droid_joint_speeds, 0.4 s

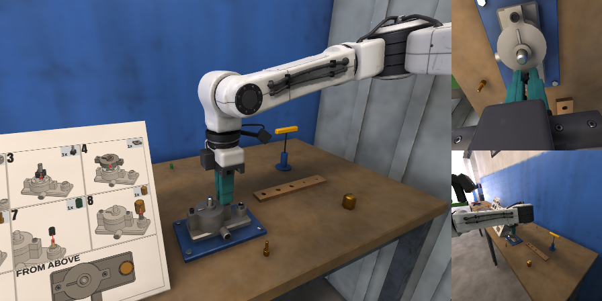R joints 20 92 -102 117 87 -79 1, 754 240 90, -1 0 -100, 99 10 -1, 9. Torso joints 414. Base. Camera 356 364 364, 88 -29 -37, -31 -95 -2

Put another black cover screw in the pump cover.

[0.01, -0.01, -0.01, 0.00, -0.01, 0.00, 0.00, 1.00, 0.000, 0.000, 0.000, 0.000]
